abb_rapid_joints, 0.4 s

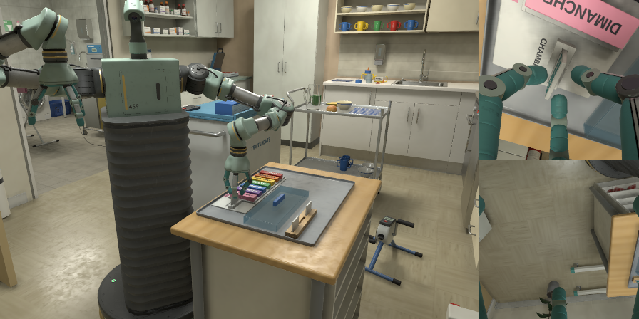R joints 104 53 -71 121 -123 143 107, 374 -254 392, 0 0 -100, 0 100 0, 142, tips 0 -82 147, 71 41 147, -71 41 147. L joints 48 60 -70 127 -146 105 122, 340 270 64, -4 -4 -100, -2 100 -4, 28, tips 0 22 147, 19 -11 147, -19 -11 146. Torso joints 370. Base. Camera 1453 -160 584, -88 35 -31, 37 93 0
T_ROB_R: MoveAbsJ [103.7,53.2,-70.9,121.3,-122.5,143.2,107.4], vmax, fine, tool0;
T_ROB_R: g_MoveTo 142.1;
T_ROB_R: Set_thumb [0.0,-81.8,146.7];
T_ROB_R: Set_index [70.7,40.8,146.7];
T_ROB_R: Set_middle [-70.7,40.8,146.7];
T_ROB_L: MoveAbsJ [48.2,59.9,-70.4,127.3,-146.5,105.3,122.2], vmax, fine, tool0;
T_ROB_L: g_MoveTo 28.1;
T_ROB_L: Set_thumb [0.0,22.2,146.6];
T_ROB_L: Set_index [18.8,-11.0,146.5];
T_ROB_L: Set_middle [-19.3,-11.1,146.1];
Set_torso [369.9];
Set_base [0.0,0.0,0.0];

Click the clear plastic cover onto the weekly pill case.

T_ROB_L: MoveAbsJ [54.4,66.2,-72.0,122.8,-139.3,102.5,95.2], vmax, fine, tool0;
T_ROB_L: g_MoveTo 49.8;
T_ROB_L: Set_thumb [0.0,33.2,146.6];
T_ROB_L: Set_index [28.8,-17.0,146.5];
T_ROB_L: Set_middle [-28.3,-16.1,146.1];
